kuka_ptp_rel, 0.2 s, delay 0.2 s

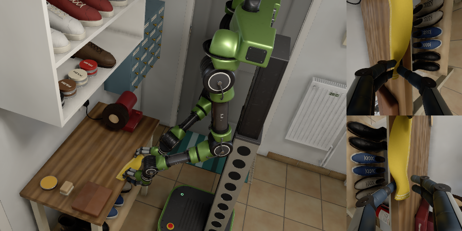R joints -61 2 63 -20 -53 59, 405 118 16, 85 19 -49, 48 10 87, 29, tips 0 -23 146, 12 22 147, -12 23 147. L joints 21 -20 87 6 -59 -37, 399 270 5, 75 -16 -64, -63 14 -77, 0, tips 0 -7 141, 12 -24 146, -12 -22 146. Torso joints 775. Camera -7 1241 1358, 17 -75 -65, -94 -31 11

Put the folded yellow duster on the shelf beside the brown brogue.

R: PTP_REL {A1 -0.05, A2 -0.04, A3 -0.15, A4 0.42, A5 0.03, A6 -0.09}
R: GRIP(13.7)
R: SET_thumb({thumb_x 0.0, thumb_y 2.9, thumb_z 0.0})
R: SET_index({index_x 0.0, index_y -3.3, index_z 0.0})
R: SET_middle({middle_x 0.0, middle_y -2.8, middle_z 0.0})
